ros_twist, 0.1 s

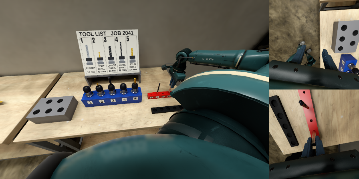R 271 -538 914, 0 0 -100, 83 -56 0, 11. L 493 266 1052, 0 0 -100, 64 -77 0, 50. Base. Head -40 46. Camera 91 -52 1332, 53 -45 -72, -64 -76 0

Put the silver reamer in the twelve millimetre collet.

right_twist: {linear: {x: -0.001, y: -0.001, z: 0.035}, angular: {x: 0.00, y: 0.00, z: 0.00}}
right_gripper: {position: 0.000}
left_twist: {linear: {x: 0.000, y: 0.000, z: 0.000}, angular: {x: 0.00, y: 0.00, z: 0.00}}
left_gripper: {position: 0.050}
cmd_vel: {linear: {x: 0.000, y: 0.000}, angular: {z: 0.00}}
head: {pan: 0.00, tilt: 0.00}
